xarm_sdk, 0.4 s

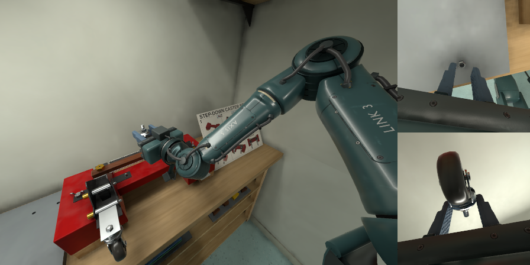R 501 44 313, 84 55 1, -55 84 0, 43. L 271 377 60, 0 0 -100, -18 -98 0, 28. Base. Head -15 31. Camera 116 -24 523, 83 -23 -52, -27 -96 0
right.set_servo_cartesian([501.1, 44.2, 313.2, -9.0, 89.5, 24.2])
right.set_gripper_position(331)
left.set_servo_cartesian([270.6, 377.5, 59.5, -179.9, 0.2, -10.1])
left.set_gripper_position(213)
base.move(0.0, 0.0, 0.0)
head.move(-15.4, 31.0)

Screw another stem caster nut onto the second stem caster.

right.set_servo_cartesian([501.0, 44.4, 313.7, -6.1, 89.4, 27.0])
right.set_gripper_position(255)
left.set_servo_cartesian([269.4, 380.8, 29.7, -179.9, 0.2, -9.4])
left.set_gripper_position(0)
